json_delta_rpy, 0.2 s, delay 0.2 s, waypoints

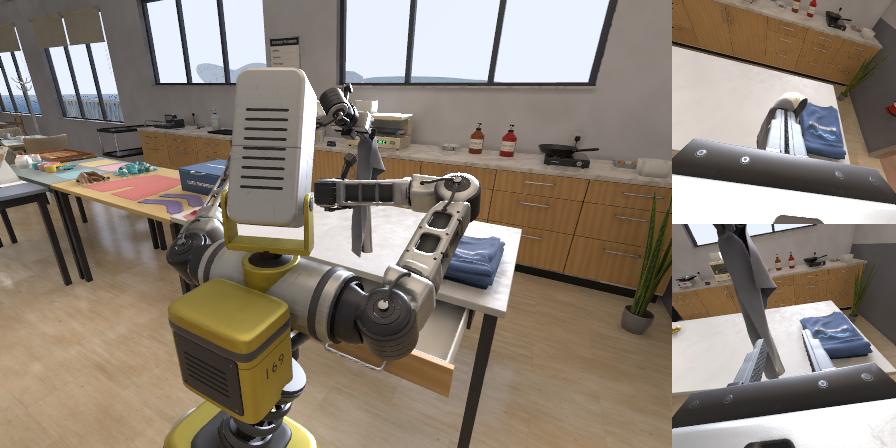R 487 25 1175, 98 -1 -21, 1 -100 9, 50. L 602 86 1312, 88 -1 -47, -1 -100 0, 2. Base. Camera -377 -366 1448, 81 45 -37, 49 -87 1

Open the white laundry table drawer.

{"left": {"position": {"x": 0.0, "y": 0.1, "z": 0.1}, "rotation": {"roll": 0.1, "pitch": 0.0, "yaw": 0.3}, "grip": 0.01}}
